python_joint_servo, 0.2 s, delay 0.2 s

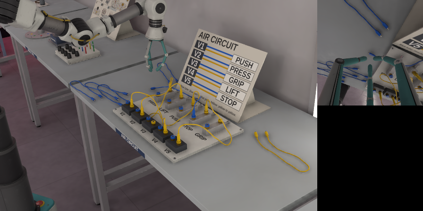R joints 54 5 38 56 -28 -111 92, 575 -479 102, -11 8 -99, -61 -79 0, 23, tips 0 -18 199, 15 9 200, -15 9 199. Torso joints 520. Base. Camera -1042 -1351 902, 78 41 -48, 43 -90 -7
arm.servo_j([0.942, 0.086, 0.665, 0.986, -0.486, -1.939, 1.613])
arm.gripper.move(0.023)
arm.move_thumb(0.000, -0.018, 0.199)
arm.move_index(0.015, 0.009, 0.200)
arm.move_middle(-0.015, 0.009, 0.199)
torso.move(0.520)
base.move(0.000, 0.000, 0.000)

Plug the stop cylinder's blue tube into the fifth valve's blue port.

arm.servo_j([0.951, 0.081, 0.692, 0.993, -0.501, -1.940, 1.706])
arm.gripper.move(0.024)
arm.move_middle(-0.016, 0.009, 0.200)
